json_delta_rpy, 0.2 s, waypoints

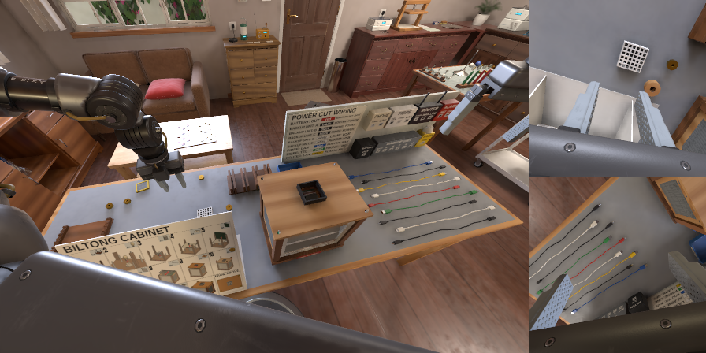R 521 -360 1232, 0 0 -100, 0 100 0, 110. L 405 375 992, -1 -1 -100, 50 -86 1, 42. Base. Head 12 50. Camera 126 16 1454, 63 13 -77, 21 -98 0

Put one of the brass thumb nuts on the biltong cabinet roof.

{"right": {"position": {"x": 0.1, "y": -0.6, "z": 0.3}}, "left": {"position": {"x": -9.5, "y": 111.9, "z": -39.9}, "rotation": {"roll": 0.4, "pitch": -0.3, "yaw": 1.6}}, "base": {"forward": -1.2, "left": 0.0, "turn_left": -0.1}}
